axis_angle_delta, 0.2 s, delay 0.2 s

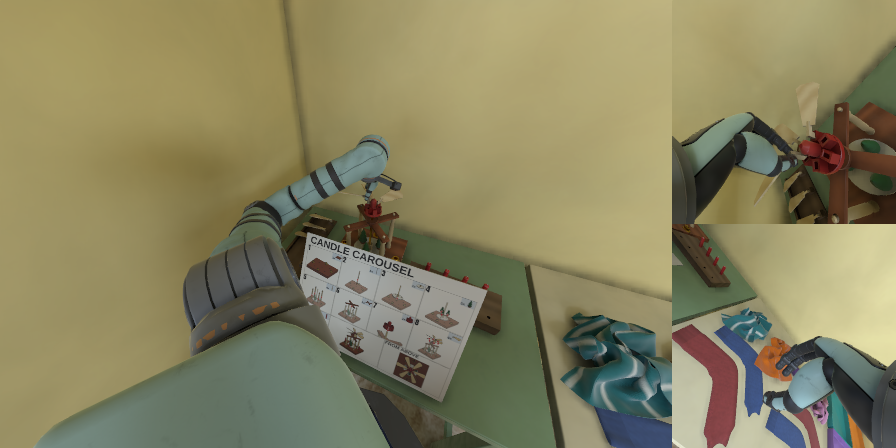R 482 -417 334, 9 -3 -100, 80 59 5, 32, tips 13 17 104, 20 61 105, 6 62 105. L 398 527 276, -13 14 -98, -75 -66 0, 0, tips 13 -34 104, 14 -47 104, 6 -38 52. Base. Head 61 41. Camera 53 74 677, 34 66 -67, 87 -48 -4

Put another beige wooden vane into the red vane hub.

right position: 0.0 0.0 0.0; rotation: 0.99 0.14 0.02 0.1; thumb: 0.0 0.0 0.0; index: 0.0 0.0 0.0; middle: 0.0 0.0 0.0
left position: -0.2 0.2 -0.6; thumb: 0.2 -1.0 -0.3; index: 0.1 0.9 -0.4; middle: 0.0 0.0 0.0
base: 0.0 0.0 0.0
